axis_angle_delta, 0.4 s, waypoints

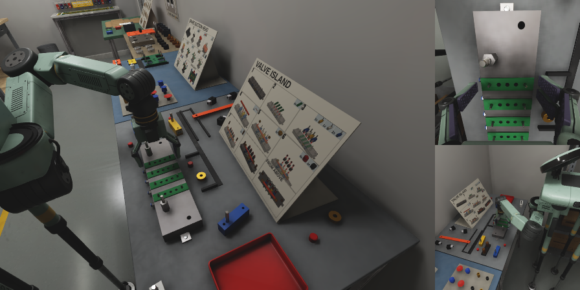R 491 92 48, 0 0 -100, 100 -2 0, 105. Base. Camera 481 -460 517, 27 72 -64, 91 -40 -6

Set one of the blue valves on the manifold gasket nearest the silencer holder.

position: -0.6 3.6 5.0; rotation: -0.66 -0.18 0.73 0.1; gripper: 6.5
base: 0.0 0.0 0.0
